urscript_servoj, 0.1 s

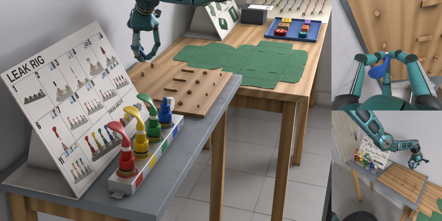R joints 35 35 52 -15 -49 -157, 516 -338 74, 0 0 -100, -60 80 0, 12, tips 0 -13 151, 11 7 152, -15 9 153. Torso joints 840. Base. Camera 262 1167 605, 11 -90 -43, -99 -12 0
servoj([0.6195, 0.6110, 0.9075, -0.2602, -0.8621, -2.7318])
rq_move(234)
set_thumb([0.000, -0.013, 0.151])
set_index([0.011, 0.007, 0.152])
set_middle([-0.015, 0.009, 0.153])
set_torso([0.840])
set_base([0.000, 0.000, 0.0000])

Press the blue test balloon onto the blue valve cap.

servoj([0.5899, 0.4985, 1.1931, -0.2593, -1.0405, -2.7360])
rq_move(255)
set_thumb([0.000, 0.006, 0.140])
set_index([-0.015, -0.006, 0.135])
set_middle([0.013, -0.007, 0.133])
